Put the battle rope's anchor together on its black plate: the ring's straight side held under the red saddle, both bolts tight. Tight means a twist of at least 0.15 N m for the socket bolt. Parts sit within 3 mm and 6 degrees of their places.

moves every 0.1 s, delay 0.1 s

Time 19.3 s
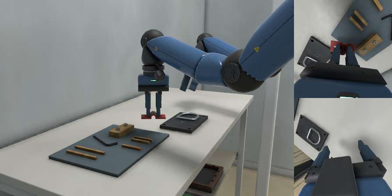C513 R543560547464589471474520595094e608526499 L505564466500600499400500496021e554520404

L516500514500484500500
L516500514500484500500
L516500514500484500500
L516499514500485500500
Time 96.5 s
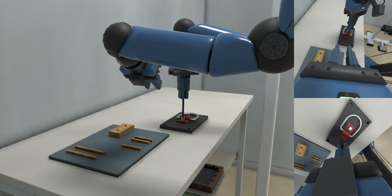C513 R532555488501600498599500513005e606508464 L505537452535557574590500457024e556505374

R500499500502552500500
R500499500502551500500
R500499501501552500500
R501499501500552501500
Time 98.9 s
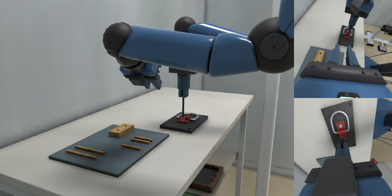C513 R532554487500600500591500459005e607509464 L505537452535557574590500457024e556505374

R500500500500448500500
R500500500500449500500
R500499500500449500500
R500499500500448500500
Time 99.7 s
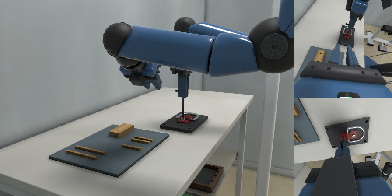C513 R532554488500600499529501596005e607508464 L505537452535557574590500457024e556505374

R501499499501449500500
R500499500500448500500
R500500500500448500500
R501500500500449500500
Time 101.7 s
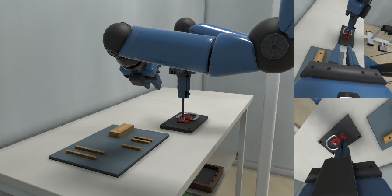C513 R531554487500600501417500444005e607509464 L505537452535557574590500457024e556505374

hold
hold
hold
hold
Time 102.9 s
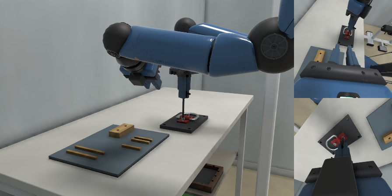C513 R531554487500600501417500444005e607509463 L505537452535557574590500457024e556505374

R500500500
hold
hold
hold
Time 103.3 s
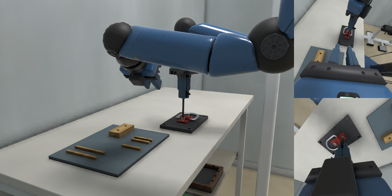C513 R531554487500600501417500444005e607509464 L505537452535557574590500457024e556505374

hold
hold
hold
R501501500
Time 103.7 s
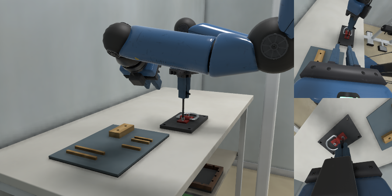C513 R531554487500600501417500444005e607509464 L505537452535557574590500457024e556505374

hold
R500501500
R500501500
R500501500500501500500
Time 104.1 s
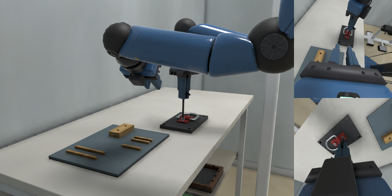C513 R531555487500600501417500444005e607509464 L505537452535557574590500457024e556505374

R501500500500507500500
R501500500500516500500
R500500500500529500500
R500499500500540500500
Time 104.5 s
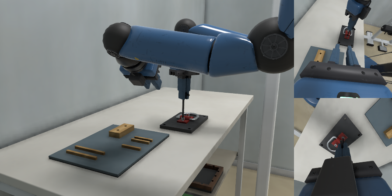C513 R531555487499600500405500468005e607509463 L505537452535557574590500457024e556505374

R500499500500546500500
R500499500500550500500
R499499500500551499500
R500499500500551500500
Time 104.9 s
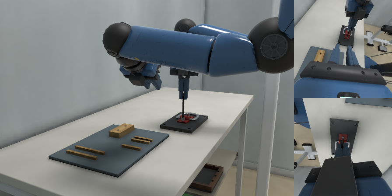C513 R531555488500600500409500541005e607509464 L505537452535557574590500457024e556505374

R500499501500552500500
R500499501500552500500
R501499501500552500500
R500499500501551500500
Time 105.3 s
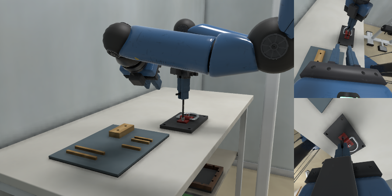C513 R531555488500600500456500590005e607508464 L505537452535557574590500457024e556505374

R500499500501551500500
R500499500500552500500
R500499500500552500500
R501499500500552500500
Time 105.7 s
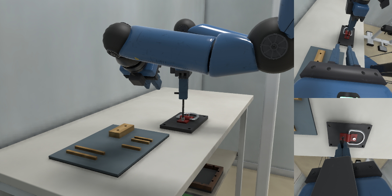C513 R532555488501600500543500590005e607508464 L505537452535557574590500457024e556505374

R501499500500552500500
R501499500500551500500
R501499500500551500500
R500499500500552500500
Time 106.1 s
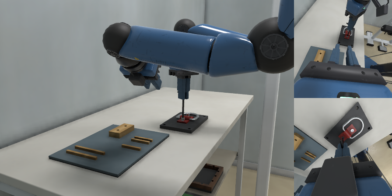C513 R532555488500600499591500542005e607509464 L505537452535557574590500457024e556505374

R500499500500552500500
R500498500500552500500
R500498501500552500500
R500499501500551500500
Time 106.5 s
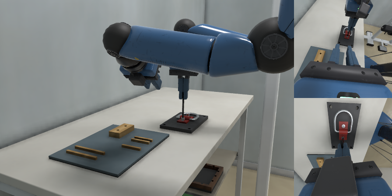C513 R532555487500600499589500454005e607508464 L505537452535557574590500457024e556505374

R500499500501551500500
R500499500501551500500
R500500499501546500500
R500500499501539500500
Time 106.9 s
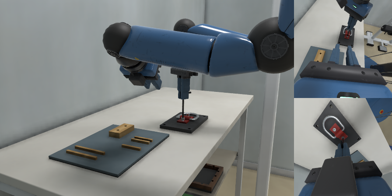C513 R531555487500600500533500406005e607508464 L505537452535557574590500457024e556505374

R500499500500528501500
R500499500500517501500
R500499500500508500500
R499498500
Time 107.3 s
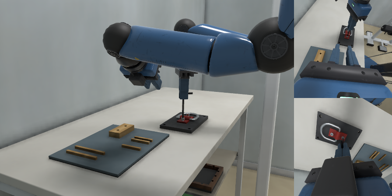C513 R531555487500600500504500400005e607509464 L505537452535557574590500457024e556505374

R500497501
R500496501
hold
R501499500500499500500
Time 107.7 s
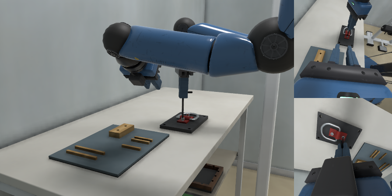C513 R531554487500600500504500400005e607508464 L505537452535557574590500457024e556505374

R501499499500492500500
R500499500500484500500
R500499500500472500500
R500499499500461500500
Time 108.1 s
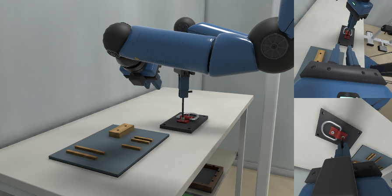C513 R531554487500600500522500402005e607508464 L505537452535557574590500457024e556505374

R500500499500454500500
R500500500500450500500
R500500501500448500500
R500500500500448500500
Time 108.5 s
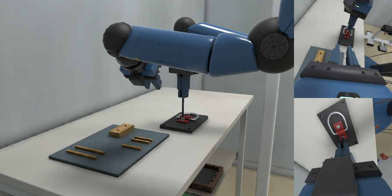C513 R532554487500600500581500442005e607508464 L505537452535557574590500457024e556505374

R500500500500449500500
R501499499500449500500
R501499499500448500500
R500500500500448500500
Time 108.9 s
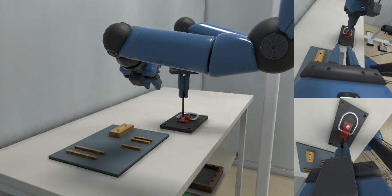C513 R532554487500600500599500517005e607508464 L505537452535557574590500457024e556505374

R500500500500449500500
R500500500500449500500
R500500500500448500500
R500500500500448500500
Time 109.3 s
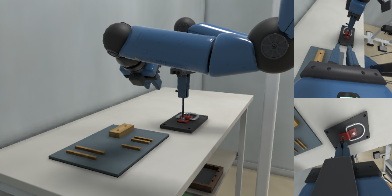C513 R532554488500600500557500582005e607508464 L505537452535557574590500457024e556505374

R500499500500448500500
R500499500500448500500
R501499499501449500500
R501499499501449500500
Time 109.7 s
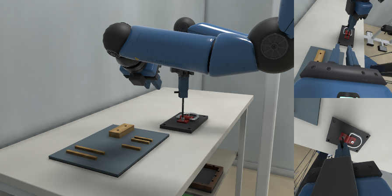C513 R531554488500600500471500596005e607508464 L505537452535557574590500457024e556505374

R500499500500448500500
R500499500500448500500
R501500500500448500500
R501500500500448500500
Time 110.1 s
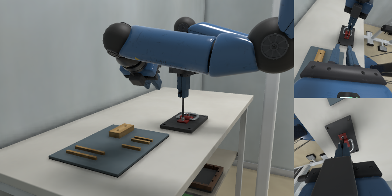C513 R531554488500600500411500545005e607508464 L505537452535557574590500457024e556505374

R500500500500449500500
R500500500500450500500
R500499500500454500500
R500499500500460500500
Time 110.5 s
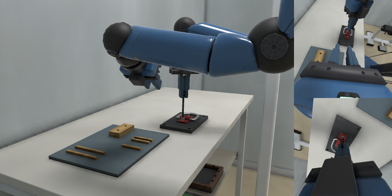C513 R531554488500600500404500472005e607508464 L505537452535557574590500457024e556505374

R499500500500472500500
R500500500500483500500
R501500500500492501500
hold
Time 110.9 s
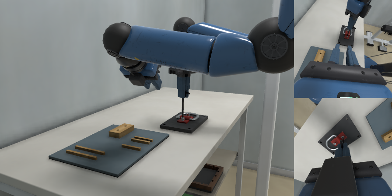C513 R531554487500600500417500445005e606508464 L505537452535557574590500457024e556505374

R501501500500500500500
R501501500
hold
hold
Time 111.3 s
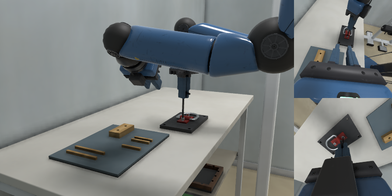C513 R531554488499600500417500444005e607509464 L505537452535557574590500457024e556505374

hold
hold
R501500500
hold
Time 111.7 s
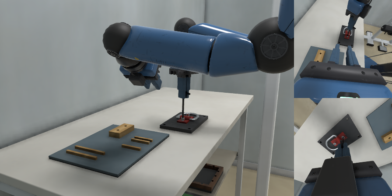C513 R531554488500600500417500444005e607509464 L505537452535557574590500457024e556505374

hold
hold
hold
hold
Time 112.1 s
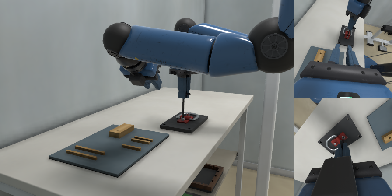C513 R531555488500600500417500444005e607509464 L505537452535557574590500457024e556505374

R500500499
hold
R500500499
hold
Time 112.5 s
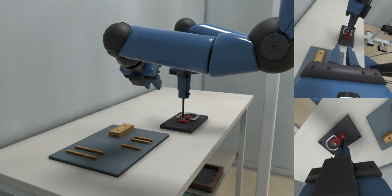C513 R531555487500600500417500444005e607509464 L505537452535557574590500457024e556505374

hold
hold
hold
hold
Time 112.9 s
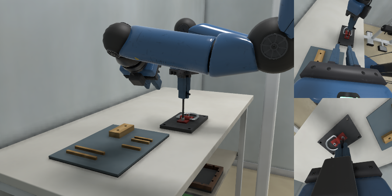C513 R531555487500600500417500444005e607509464 L505537452535557574590500457024e556505374

hold
hold
hold
hold
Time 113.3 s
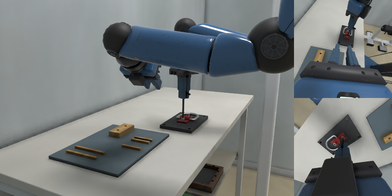C513 R531555487500600500417500444005e607509464 L505537452535557574590500457024e556505374

hold
hold
hold
hold
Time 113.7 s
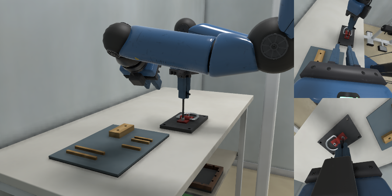C513 R531555487500600500417500444005e607509464 L505537452535557574590500457024e556505374

hold
hold
hold
hold
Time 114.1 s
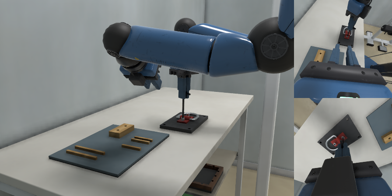C513 R531555487500600500417500444005e607509464 L505537452535557574590500457024e556505374

hold
hold
hold
hold
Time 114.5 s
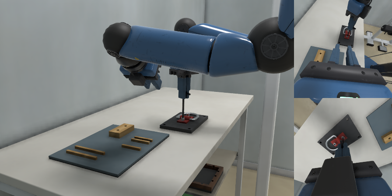C513 R531555487500600500417500444005e607509464 L505537452535557574590500457024e556505374

R500499500
hold
hold
hold
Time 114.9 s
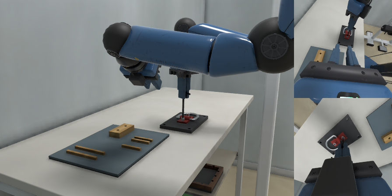C513 R531555487500600500417500444005e607509464 L505537452535557574590500457024e556505374

R500501500
hold
R501501500
R501502500
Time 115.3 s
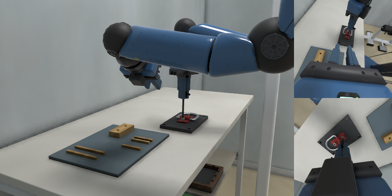C513 R531555487499600500417500444005e607509464 L505537452535557574590500457024e556505374

hold
R499501500500501499500
R499500500500507499500
R500499500500516500500
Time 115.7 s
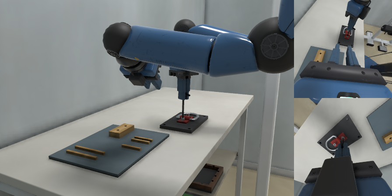C513 R531556487500600500414500448005e607508464 L505537452535557574590500457024e556505374

R501499500500529501500
R501499500500540500500
R501499500500546500500
R501499499501550500500
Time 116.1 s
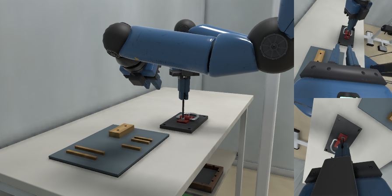C513 R531556488500600500400500493005e607509464 L505537452535557574590500457024e556505374

R500499500500551499500
R500499500500551499500
R500499500500552500500
R500499501500552500500
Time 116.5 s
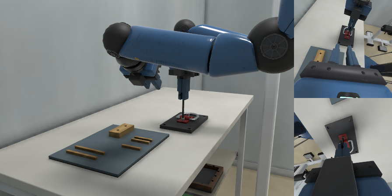C513 R531556488500600500425500566005e607509464 L505537452535557574590500457024e556505374

R500499500500552500500
R501499500500552500500
R501499500500551500500
R501499500500551500500
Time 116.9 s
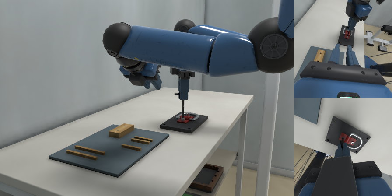C513 R532556488500600500495500600005e607509464 L505537452535557574590500457024e556505374

R500499500500552499500
R499499500500552499500
R500499501500552500500
R501499501500551501500
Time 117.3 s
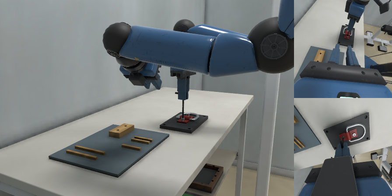C513 R532556488501600499575500566005e607508464 L505537452535557574590500457024e556505374

R500499500501551500500
R501499500501552500500
R501499501500552500500
R501499501500552500500
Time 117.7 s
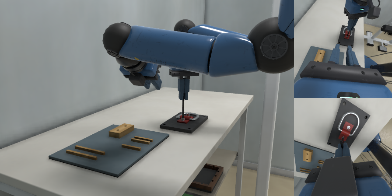C513 R532556487500600499600500503005e607509464 L505537452535557574590500457024e556505374

R501499500501552500500
R501499500501552500500
R501499500500551500500
R500499500500550500500
